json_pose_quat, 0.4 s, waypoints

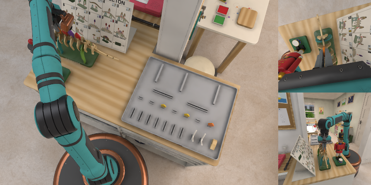R 612 457 212, 0 0 -100, 100 1 0, 5. Base. Camera 136 -189 1146, 32 13 -94, 39 -92 1
{"arm": {"position": [0.612, 0.457, 0.212], "rotation": [0.001, 0.703, 0.711, -0.001], "gripper": 0.005}, "base": [0.000, 0.000, 0.000]}

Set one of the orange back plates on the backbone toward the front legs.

{"arm": {"position": [0.612, 0.457, 0.205], "rotation": [0.000, 0.703, 0.711, -0.001], "gripper": 0.000}}
